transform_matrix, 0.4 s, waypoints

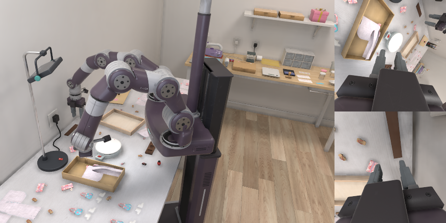R 510 -438 86, -1 0 -100, 89 -46 -1, 43. L 422 78 226, -1 -69 -72, 0 -72 69, 24. Base. Camera 329 1049 986, -21 -84 -51, -98 21 7
right matrix: 0.456 0.890 -0.010 0.510 0.890 -0.456 0.001 -0.438 -0.004 -0.009 -1.000 0.086; gripper: 0.043
left matrix: 1.000 -0.001 -0.005 0.422 -0.005 -0.723 -0.691 0.078 -0.003 0.691 -0.723 0.226; gripper: 0.024
base: 0.000 0.000 0.000

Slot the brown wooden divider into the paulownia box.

right matrix: 0.448 0.894 0.000 0.525 0.894 -0.448 -0.004 -0.444 -0.004 0.002 -1.000 0.052
left matrix: 1.000 -0.001 -0.006 0.422 -0.005 -0.723 -0.691 0.078 -0.003 0.691 -0.723 0.226
base: 0.000 0.000 -0.001
